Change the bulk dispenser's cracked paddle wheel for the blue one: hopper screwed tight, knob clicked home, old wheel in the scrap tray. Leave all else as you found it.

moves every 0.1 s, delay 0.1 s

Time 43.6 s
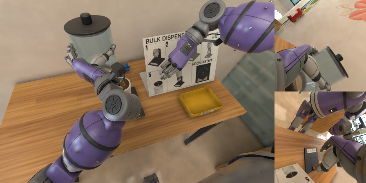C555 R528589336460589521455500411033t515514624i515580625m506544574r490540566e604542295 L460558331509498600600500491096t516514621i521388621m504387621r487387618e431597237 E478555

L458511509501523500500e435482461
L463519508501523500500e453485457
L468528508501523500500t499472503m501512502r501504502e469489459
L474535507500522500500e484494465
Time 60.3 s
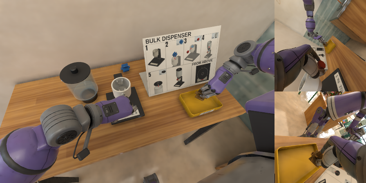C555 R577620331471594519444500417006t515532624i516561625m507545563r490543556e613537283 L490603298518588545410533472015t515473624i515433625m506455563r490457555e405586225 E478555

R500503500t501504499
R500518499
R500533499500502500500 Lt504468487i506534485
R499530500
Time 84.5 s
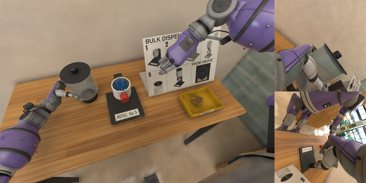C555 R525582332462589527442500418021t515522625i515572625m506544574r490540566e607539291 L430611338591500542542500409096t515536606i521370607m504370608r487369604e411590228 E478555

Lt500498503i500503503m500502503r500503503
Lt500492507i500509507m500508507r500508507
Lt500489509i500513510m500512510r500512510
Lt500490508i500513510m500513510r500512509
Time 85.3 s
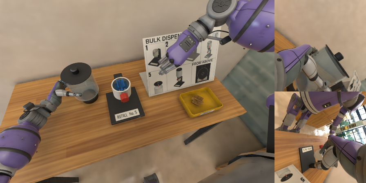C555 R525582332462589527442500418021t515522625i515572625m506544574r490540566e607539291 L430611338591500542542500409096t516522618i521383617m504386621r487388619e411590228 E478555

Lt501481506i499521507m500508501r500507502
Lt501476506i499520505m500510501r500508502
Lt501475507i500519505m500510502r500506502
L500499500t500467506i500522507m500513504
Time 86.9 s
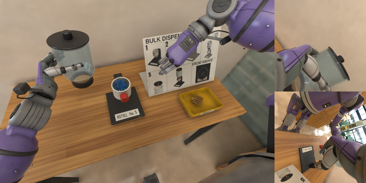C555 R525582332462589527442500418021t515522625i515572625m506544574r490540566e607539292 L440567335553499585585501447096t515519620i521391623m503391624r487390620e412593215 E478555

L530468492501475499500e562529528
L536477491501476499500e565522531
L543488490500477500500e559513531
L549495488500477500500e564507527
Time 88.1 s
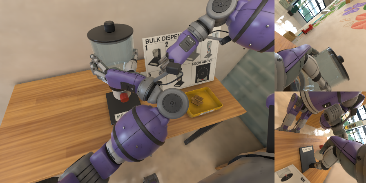C555 R525582332462589527442500418021t515522625i515572625m506544574r490540566e607539291 L482560323473501596596500527096t516518621i521390623m504391624r487391620e466596248 E478555

hold
hold
Li499521505m502512501
hold
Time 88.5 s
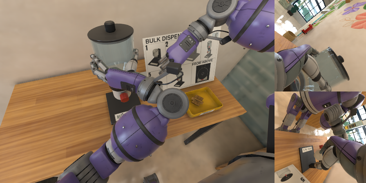C555 R525582332462589527442500418021t515522625i515572625m506544574r490540566e607539291 L482560323473501596596500527096t516518621i521390623m504391624r487391620e466595248 E478555

L500500500501500501500
L501504498505500502500e491499503
L502507497509500502500e484498506
L501509496510500502500e483497508
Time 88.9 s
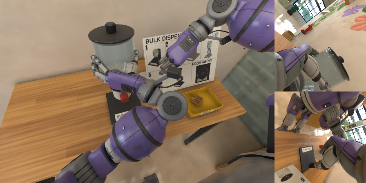C555 R525582332462589527442500418021t515522625i515572625m506544574r490540566e607539292 L483562323473493596596501527096t516519620i521391623m504391624r487391620e462595249 E478555

L500509496509500503500e485497507
L500508498506500502500e491498504
L500507500t500464504i498520505m502511501
L500507500
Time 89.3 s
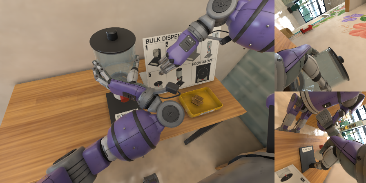C555 R525582332462589527442500418021t515522625i515572625m506544574r490540566e607539291 L483565322473484595596501527096t516518621i521391623m504391624r487391620e458595251 E478555

L500507500t501472505i499514504m501508501r500506502
L498504500500506500500t499492503i500505502m500503501r500502501
L495502500499513500500t499500500i500501500m499501500r500501500
L492502500499522500500t499499500r500501500e465512476
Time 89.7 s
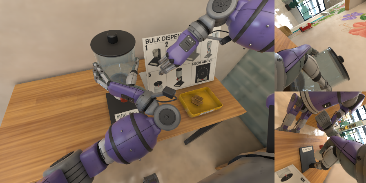C555 R525582332462589527442500418021t515522625i515572625m506544574r490540566e607539292 L482567322479484596598501521096t517520620i521390623m504390624r487391620e456595250 E478555

L490502501500531500500m500501500e452514463
L489502502500536500500e438503466
L489501503500536500500e430489475
L490501505500537500500t498496502e432483472
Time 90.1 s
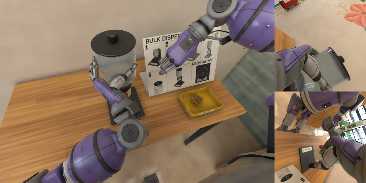C555 R525582332462589527442500418021t515522625i515572625m506544574r490540566e607539292 L479567322531484594595501469096t517521619i522390623m504391624r487391620e429597235 E478555

L491501506500537500500t497491503i499506502r500499500e442481468
L492501507499536500500t498486504i499508502m500502500e455482468
L494501508499536500500e468484474
L495502509500537500500t499489503m500503500e475483486
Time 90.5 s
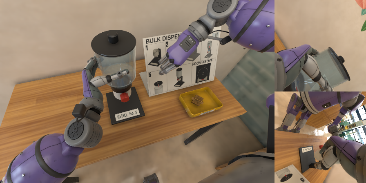C555 R525582332462589527442500418021t515522625i515572625m506544574r490540566e607539292 L478567324575484564565500424096t517520620i522391623m504390624r487390620e409589223 E478555

L496502510500536500500t499488504i499508503m500504501r500501500e478481503
L498502510500536500500t499484504i499511503m500506501r500502501e480477519
L499501510500536500500t498483505i498512504e483471533
L500500511500536500500e487465545
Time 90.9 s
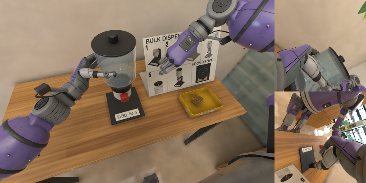C555 R525582332462589527442500418021t515522625i515572625m506544574r490540566e607539292 L477567327597483516516501401096t518518620i522391623m504390623r487390620e400580229 E478555

L502500511500536501500t498483504i498513504m500508501r500504501e495462555
L504501510500535501500e508463560
L505500509500535501500i499512504m500507502e522465562
L505500508500531501500t498484504r501502501e532474556
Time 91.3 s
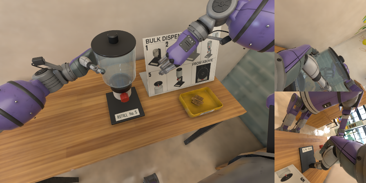C555 R525582332462589527442500418021t515522625i515572625m506544574r490540566e607539292 L477567330592484464463501407096t518518621i522391623m504390623r487390620e403564255 E478555

L506500506500526501500
L506500504500523501500
L504499501500515501500t498486504i499511504r500504501
Lt499487504
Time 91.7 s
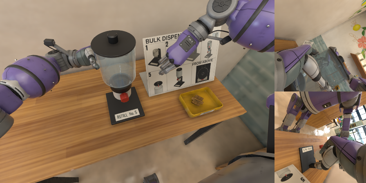C555 R525582332462589527442500418021t515522625i515572625m506544574r490540566e607539291 L478567331576484437436500423096t517518621i522391623m504390624r488390620e419558271 E478555

Lt499488503i499510503m500507501
L501500497t500488503m500506501r500502501
Lt500489503i499509503
hold
L501500496501501501500t500492503i499507503m500504501
L501499492506501506500t500497501i500502501m500501500r500501500
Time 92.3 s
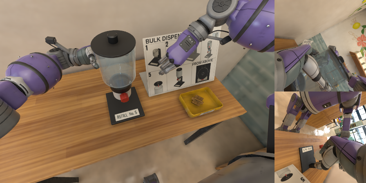C555 R525582332462589527442500418021t515522625i515572625m506544574r490540566e607539291 L478567331576485437436500423096t516518620i521391623m504390624r487390620e420558272 E478555

L502498489510501511500t500501500i500499500m500500499r500500499
L501498490508501509500t500502499i500499500m500500499r500499499
L500499493503501504500t500503498i500501500m500501499r500500499
L499500495501499501500t500503498i501502501m500501500r500500499
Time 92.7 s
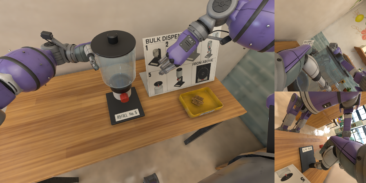C555 R525582332462589527442500418021t515522625i515572625m506544574r490540566e607539291 L478567329577499436436500423096t516519620i521384620m504385622r487386618e414554270 E478555

L499500495501495500500t500505497i501497498m500499498r500497497
L497500494501485500500t500509494i501494493m500494493r501493494
L496501491500475500500t501512491i501488487m500488488r501489491e454504456
L496501489500468500500t498512489i500488488m500486486r501487490
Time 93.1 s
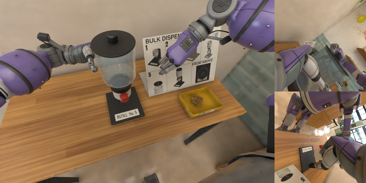C555 R525582332462589527442500418021t515522625i515572625m506544574r490540566e607539291 L477567328586500449449500414096t516527616i521381616m504381617r487380613e402555259 E478555

L499500489500465500500t499507492m500491492r500491493
L501500489500463500500i499497499m500497498r500495496
L502500488500463500500
L503500488500463499500
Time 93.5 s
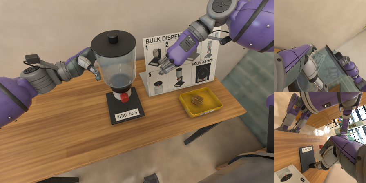C555 R525582332462589527442500418021t515522625i515572625m506544574r490540566e607539291 L478567326600501498498500400096t515536606i521370606m504369607r488369605e391562237 E478555

L504500489500463500500e517549462
L505500490500464500500e530552474
L507499491501463499500e544555483
L508499493501463499500e558555492
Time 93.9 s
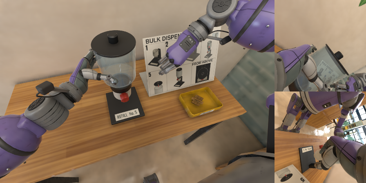C555 R525582332462589527442500418021t515522625i515572625m506544574r490540566e607539292 L479567324589501545545500411096t516536606i521370607m504370608r488369604e397578226 E478555

L509498494501462499500e572552499
L509500495500462499500e582545503
L510499496500462499500e587533507
L510499498500462500500e587520511
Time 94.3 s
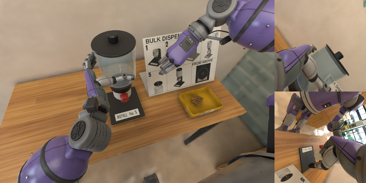C555 R525582332462589527442500418021t515522625i515572625m506544574r490540566e607539292 L481567322546501589589500454096t516536606i521370607m504370608r488369604e435602226 E478555

L511499499500462500500i500502502r500501501e580507518
L511500502501463500500t500495506i500508506m500506505r500507506e564493533
L511499505501463500500t500489510i500513510m500511510r500512510e552481548
L508498506501472500500i500514510m500511510r500513510e534479543
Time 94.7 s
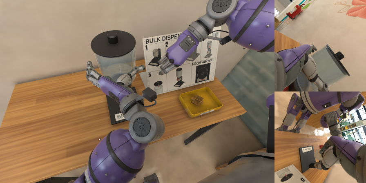C555 R525582332462589527442500418021t515522625i515572625m506544574r490540566e607539292 L483568323493500600600501507096t516533609i521375611m504373611r488373608e463600239 E478555

L504498505500485500500t500491506i500513509m500512509r500513509e515485526
Lt500494503i500511507m500513508r500512507e503493512
L500499501t500498502i500503501m500503502r500506503
Lt499496501i500509503m500502499r500503501
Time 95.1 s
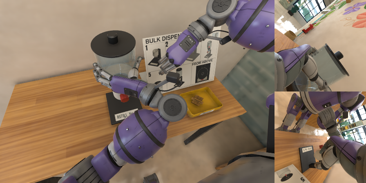C555 R525582332462589527442500418021t515522625i515572625m506544574r490540566e607539292 L483567324472500596596500528096t516524616i521384619m504384621r488386618e466597246 E478555

L503500503500501500500t500484506i500516504m500504498r500504501
Lt501475507i500520505m500510500r500506502
hold
L500499502500509500500t501471506i499526507m500514504e481502501
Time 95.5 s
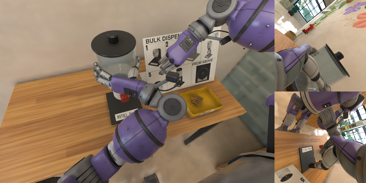C555 R525582332462589527442500418021t515522625i515572625m506544574r490540566e607539292 L483567324472500596596500528096t515519619i521387620m504387620r488387618e466597246 E478555

L497500501500523500500r500506502e452504498
L495500501500533500500t501470506i499526508m500515505e441509483
L494500502500536500500e439506475
L496500502500535500500m500514503r500506502e435497478
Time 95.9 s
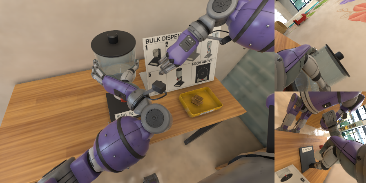C555 R525582332462589527442500418021t515522625i515572625m506544574r490540566e608539292 L482567324506501600600500494096t515519619i521388621m504388622r488388619e444599241 E478555

L497500503500535500500e430486482
L497500504500536499500e434481478
L498500504500535499500t500471506i500524506m500512502e445481473
L499500504500535500500e454480474
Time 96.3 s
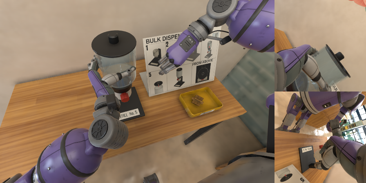C555 R525582332462589527442500418021t515522625i515572625m506544574r490540566e608539292 L480567324554501584584500446096t515520619i521389621m504388622r488389619e416592231 E478555

L500500504500535500500t500473506i499522506m500511502r500504501e460477481
L500500504500536499500t500474505e462470493
L501500504500536499500t499475505i499522506m500511502
L502499504500535499500t499476505i499522506
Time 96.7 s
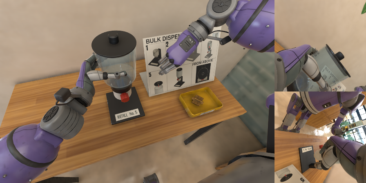C555 R525582332462589527442500418021t515522625i515572625m506544574r490540566e608539292 L479568325588501547547501412096t516518620i521388621m504388622r488388619e399578227 E478555

L503499504499535499500
L503499504499534499500t498478504i499522506m500511502
L503499504500535500500
L504499503500535500500i499521506
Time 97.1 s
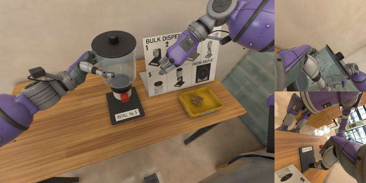C555 R525582332462589527442500418021t515522625i515572625m506544574r490540566e607539291 L479568326600500505505500400096t516518620i521388621m504387622r488388619e392561239 E478555

L504499503500536501500
L504499502500534501500
L505499502500533501500t498478504i499523506m500512502r501506502
L504499500500527500500t504487504i499514505m500507502r501503501
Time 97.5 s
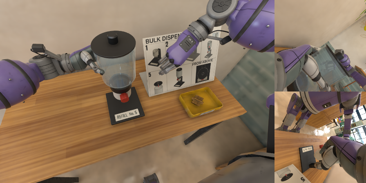C555 R525582332462589527442500418021t515522625i515572625m506544574r490540566e607539291 L478568328587500451451500413096t515517620i521387621m504387622r487388619e406550265 E478555

L501499498500515500500t500498501i500502501m500501500r500501500
L499499496500506500500t500501500i500499500m500499500r500499500
L497499496t500501499i500499499m500499499r500498499
L496499498500501500500t500502498i500500499m500499498r500498499
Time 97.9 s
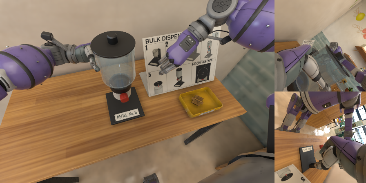C555 R525582332462589527442500418021t515522625i515572625m506544574r490540566e607539291 L478567329577500436436500423096t515518620i521382619m504384621r487385618e414550271 E478555

L497500498500499500500t500503498i500501500m500499498r500499498
L497500496500493500500t503508496i501494495m500495495r500497497
L497500494500482500500t502512493i501490491m501489491r501491492
L496500492500474499500t499513490i500488489m501489490r501488490
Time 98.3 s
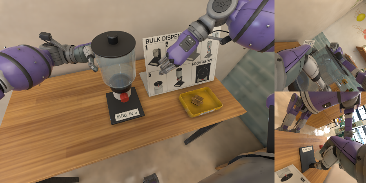C555 R525582332462589527442500418021t515522625i515572625m506544574r490540566e607539291 L478567329582500443443500418096t517524617i521381616m504381617r487383615e405550265 E478555

L496500490500468499500t497509491i500491492m500491492r500491493
L498500488500464500500t498505495m500496496r500493494
L500499488500464500500t499502497i500499499
L502500488500465500500t500501499
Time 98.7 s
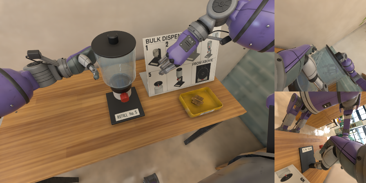C555 R525582332462589527442500418021t515522625i515572625m506544574r490540566e607539291 L477567326599500488488501401096t515536607i521370607m504370608r488371605e391556242 E478555

L504501489500467500500r500499500
L504501491500469500500
L505501492500468500500e541565465
L506501493500465499500e557564472
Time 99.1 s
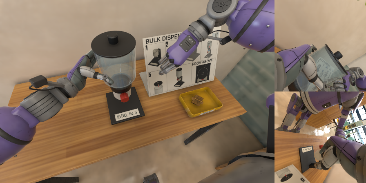C555 R525582332462589527442500418021t515522625i515572625m506544574r490540566e607539291 L479568324593501535535501406096t515536606i521370607m504370608r488369604e400581224 E478555

L507500494500463499500e571561479
L508500495500462499500e582552486
L509500496501463499500e590540492
L510500496501462499500e596528495
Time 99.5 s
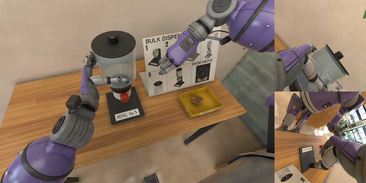C555 R525582332462589527442500418021t515522625i515572625m506544574r490540566e607539292 L480568323561501579579501439096t515536606i521370607m504370608r488369605e433603218 E478555

L512500498500463499500e592514502
L513499500500463500500e574501519
L513499500501468500500e546494533
L509497501502483500500e508493535
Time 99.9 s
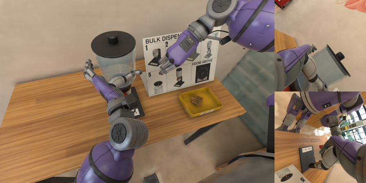C555 R525582332462589527442500418021t515522625i515572625m506544574r490540566e607539292 L481568322517502599599500483096t515536606i521370607m504370608r488369605e459606220 E478555

Le483493531
Le475492529
Le475490528
L501500501500499500500t500498502i500502502m500502502r500502502e478488529
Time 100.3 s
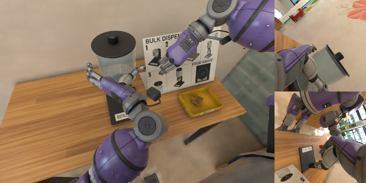C555 R525582332462589527442500418021t515522625i515572625m506544574r490540566e607539292 L483568322502500600600500498096t515536606i521370607m504370608r488369605e454602237 E478555

L504500503500487500500t500493507i500507507m500507507r500508507e502483537
L507500506499474500500t500488510i500512510m500512510r500513510e530478543
L507498506500477500500t500489508i500513509m500512509r500513510e532482531
L504499505500489500500t500491505i500514509m500513508r500513509
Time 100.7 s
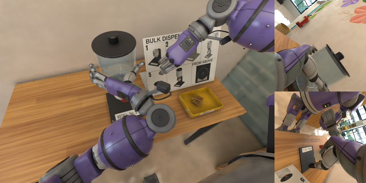C555 R525582332462589527442500418021t515522625i515572625m506544574r490540566e607539291 L484567324478500598598500522096t515528614i521379615m504378616r488379613e460594252 E478555

Lt500495503i500512508m500512508r500511507
L499499501499500500500t500498502i500501501m500500499r500502501
L501500502t500494502i500507501m500501498r500501500
Lt501481506i500513502m500503498r500498498
